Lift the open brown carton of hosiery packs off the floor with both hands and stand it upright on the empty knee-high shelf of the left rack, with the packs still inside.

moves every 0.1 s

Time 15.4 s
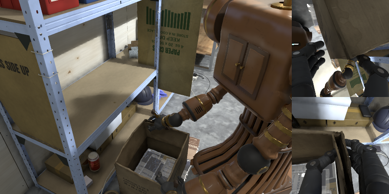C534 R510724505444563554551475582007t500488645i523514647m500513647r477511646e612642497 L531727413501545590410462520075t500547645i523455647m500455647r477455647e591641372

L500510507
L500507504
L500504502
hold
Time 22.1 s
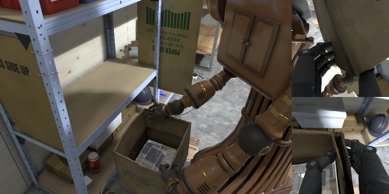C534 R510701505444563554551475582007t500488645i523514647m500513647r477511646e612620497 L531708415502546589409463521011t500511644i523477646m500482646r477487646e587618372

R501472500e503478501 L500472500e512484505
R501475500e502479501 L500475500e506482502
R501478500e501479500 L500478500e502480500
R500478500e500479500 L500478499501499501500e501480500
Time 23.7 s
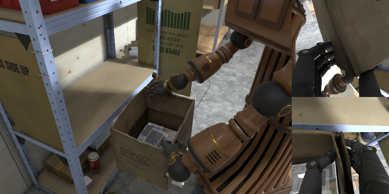C534 R510665505444563554551475582007t500488645i523514647m500513647r477511646e612583497 L531671415501545589409463520011t500511644i523477646m500482646r477487646e587581372

R500494499
Rr500488494
L500498500
hold
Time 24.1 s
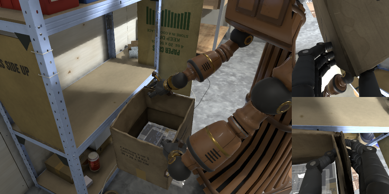C534 R510663505444563554551475582007t500488645i523514647m500513647r477511646e612582497 L531670415501545589409463520011t500511644i523477646m500482646r477487646e586579371

hold
R500493499 L499493499500499501500
R499487497499500501500 L498486497
R497481495 L497478495499499502500
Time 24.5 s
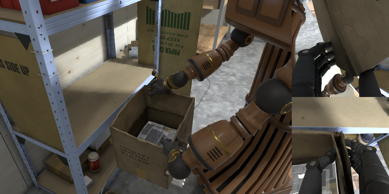C534 R509661504444563553551476582007t500488645i523514647m500513647r477511646e613581497 L530667415501546589409463520011t500511644i523477646m500482646r477487646e591581373

R497477494499500501500 L496472494498499502500
R495472492498500501500 L495466492498499502500
R493468491498500501500 L494461491499499502500
R491463489498499501500 L493457490499498502500
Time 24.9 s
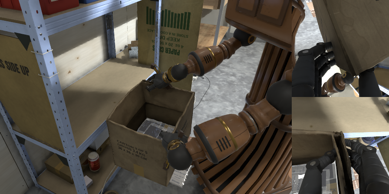C534 R507650501443564552551479583007t500488645i523514647m500513647r477511646e615580497 L528653411500549587410463521011t500511644i523477646m500482646r477487646e602584378

R491460488498499501500 L492454489499498502500
R490459488498499501500 L490453488499499502500
R489458488498500501500 L488453488499499502500
R487458488 L487454488
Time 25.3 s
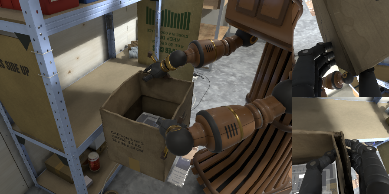C534 R502633496441565549550482585007t500488645i523514647m500512647r477511646e616580495 L524634406498552586410462521011t500511644i523477646m500482646r477487646e606585379

R486458487499500501500 L485455488500499502500
R485458488 L482456488500500502500
R483459489500501501500 L479456489
R480460491500502501500 L475459490500501501500
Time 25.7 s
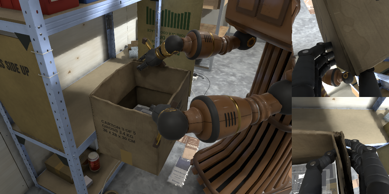C534 R495615491441565548551484585007t500488645i523514647m500513647r477511646e611583489 L517615401498552585410461522011t500511644i523477646m500482646r477487646e600583377

R478463493500502500500 L471461492500501501500
R474467497500502500500 L466466496500501501500
R470471501500502500500 L462471501500501501500
R466479508500502500500 L458478508500502502500
